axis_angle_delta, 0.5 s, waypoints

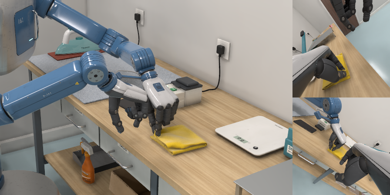R 736 -424 139, 4 5 -100, 70 72 6, 22, tips 21 36 177, 22 97 178, 9 62 106, -14 57 94, -31 56 85. L 804 -248 39, 5 -4 -100, -72 69 -6, 0, tips 22 -53 177, 23 -74 179, 9 -64 89, -15 -61 80, -31 -59 72. Camera 1087 -1848 861, -19 90 -39, 98 21 2

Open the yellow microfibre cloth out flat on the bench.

right position: 0.0 0.0 0.0; gripper: 2.2; thumb: 0.0 0.0 0.0; index: 0.0 0.0 0.0; middle: -0.1 0.0 0.0; ring: 0.0 0.0 0.0; little: 0.0 0.0 0.0
left position: 0.0 0.0 0.0; gripper: 1.9; thumb: 0.0 1.6 -0.1; index: -0.2 -2.3 0.0; middle: 0.0 0.4 1.3; ring: 0.0 0.4 1.3; little: 0.1 0.4 1.2
